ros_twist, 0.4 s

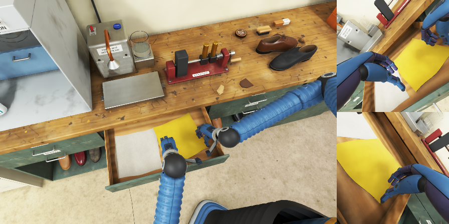R 435 -351 761, -2 2 -100, 90 -44 -3, 45, tips 15 11 144, 23 71 142, 6 72 143, -10 73 137. L 539 -182 847, 4 -5 -100, -71 70 -6, 46, tips 15 -11 144, 23 -72 142, 6 -72 142, -10 -73 137. Camera 394 52 1717, 27 -42 -87, -86 -51 -2

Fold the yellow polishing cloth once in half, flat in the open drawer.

right_twist: {linear: {x: -0.001, y: 0.001, z: 0.000}, angular: {x: 0.00, y: 0.00, z: 0.00}}
right_gripper: {position: 0.045}
right_thumb: {thumb_x: 0.000, thumb_y: 0.000, thumb_z: 0.000}
right_index: {index_x: 0.000, index_y: 0.000, index_z: 0.000}
right_middle: {middle_x: 0.000, middle_y: 0.000, middle_z: 0.000}
right_ring: {ring_x: 0.000, ring_y: 0.000, ring_z: 0.000}
left_twist: {linear: {x: 0.009, y: -0.013, z: -0.167}, angular: {x: 0.13, y: 0.12, z: 0.09}}
left_gripper: {position: 0.046}
left_thumb: {thumb_x: 0.000, thumb_y: 0.000, thumb_z: 0.000}
left_index: {index_x: 0.000, index_y: 0.000, index_z: 0.000}
left_middle: {middle_x: 0.000, middle_y: 0.000, middle_z: 0.000}
left_ring: {ring_x: 0.000, ring_y: 0.000, ring_z: 0.000}
